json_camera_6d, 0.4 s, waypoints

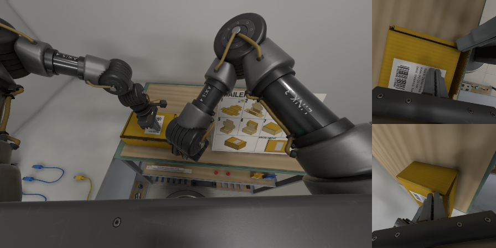R -66 57 567, -44 -5 90, -5 100 3, 2. L -136 20 600, 25 58 77, -7 81 -59, 2. Base. Head -1 54. Camera 605, 0 -58 -81
{"right": {"position": [-0.066, 0.057, 0.567], "rotation": [0.898, 0.036, 0.438, -0.054, 0.998, 0.028], "gripper": 0.002}, "left": {"position": [-0.136, 0.020, 0.600], "rotation": [0.965, -0.091, -0.246, -0.074, 0.806, -0.587], "gripper": 0.002}, "base": [0.000, 0.000, 0.000], "head": [-0.020, 0.951]}

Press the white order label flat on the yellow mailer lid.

{"right": {"position": [-0.067, 0.057, 0.568], "rotation": [0.899, 0.035, 0.436, -0.053, 0.998, 0.029], "gripper": 0.007}, "left": {"position": [-0.138, 0.019, 0.601], "rotation": [0.965, -0.092, -0.247, -0.074, 0.806, -0.587], "gripper": 0.006}, "base": [0.000, 0.000, 0.000], "head": [-0.019, 0.951]}
